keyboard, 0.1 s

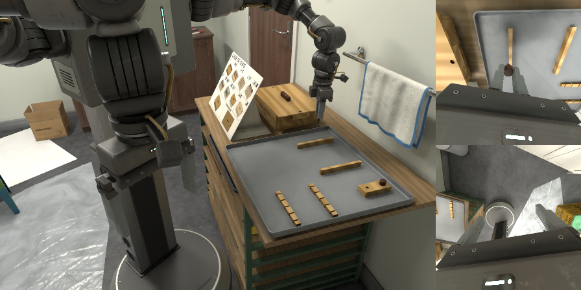R -108 312 347, 0 100 0, -70 0 -72, 110. L 358 574 1107, 0 100 0, 0 0 -100, 18. Base. Camera 718, -3 53 85, 100 7 0

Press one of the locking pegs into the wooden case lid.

L> a4 r1 w15 q1 x18
